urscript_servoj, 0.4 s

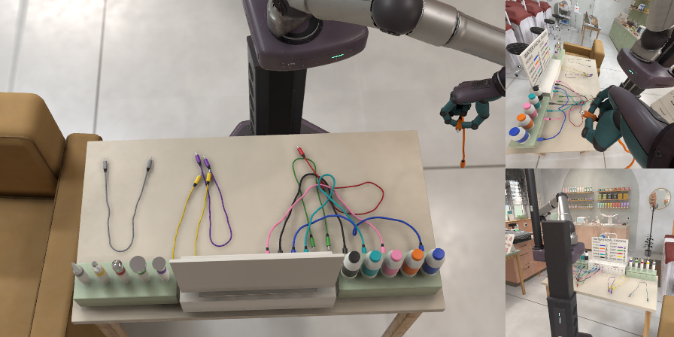R joints -27 54 43 71 134 -110 20, 439 294 1220, 32 -20 -93, -52 -86 1, 1, tips 18 35 106, 19 56 108, 6 45 63, -11 43 55, -22 42 51. Torso joints 914. Base. Camera 1097 -319 2581, -44 8 -90, 22 98 -1
servoj([-0.4708, 0.9406, 0.7512, 1.2374, 2.3319, -1.9171, 0.3413])
rq_move(252)
set_thumb([0.018, 0.035, 0.106])
set_index([0.019, 0.056, 0.108])
set_middle([0.006, 0.045, 0.063])
set_ring([-0.011, 0.043, 0.055])
set_little([-0.022, 0.042, 0.051])
set_torso([0.914])
set_base([0.000, 0.000, 0.0000])

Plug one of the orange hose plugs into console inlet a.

servoj([-0.4208, 1.1192, 0.6683, 1.3212, 2.1488, -1.6586, 0.2962])
rq_move(254)
set_thumb([0.020, 0.054, 0.094])
set_index([0.022, 0.038, 0.095])
set_little([-0.021, 0.042, 0.051])
set_base([0.000, 0.000, 0.0001])
